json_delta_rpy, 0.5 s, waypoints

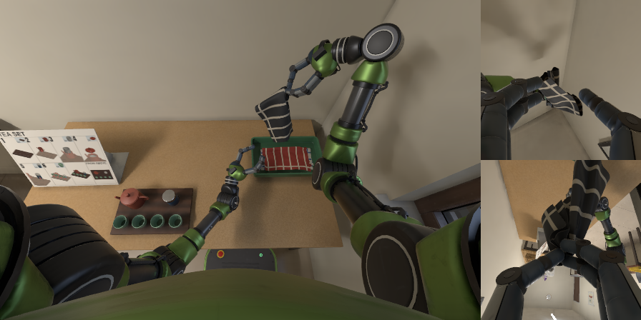R 577 -140 1252, -14 65 -74, -91 -38 -16, 0, tips 0 -4 140, 12 8 144, -12 7 144. L 503 -57 983, 51 -70 50, 81 58 0, 47, tips 0 32 145, 12 -32 147, -12 -32 147. Base. Camera 99 1 1655, 48 1 -88, 2 -100 0

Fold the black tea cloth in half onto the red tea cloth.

{"right": {"position": {"x": -0.7, "y": 0.3, "z": 0.7}, "thumb": {"thumb_x": 0.0, "thumb_y": 17.9, "thumb_z": -10.8}, "index": {"index_x": 0.0, "index_y": -17.7, "index_z": -8.8}, "middle": {"middle_x": 0.0, "middle_y": -16.3, "middle_z": -8.1}}, "left": {"position": {"x": -2.4, "y": 0.9, "z": 1.7}, "rotation": {"roll": 0.0, "pitch": 0.5, "yaw": 0.2}, "grip": 0.38, "thumb": {"thumb_x": 0.0, "thumb_y": 0.2, "thumb_z": 0.0}, "index": {"index_x": 0.0, "index_y": 0.5, "index_z": 0.0}, "middle": {"middle_x": 0.0, "middle_y": 0.5, "middle_z": 0.0}}, "base": {"forward": -0.1, "left": 0.2, "turn_left": 0.0}}
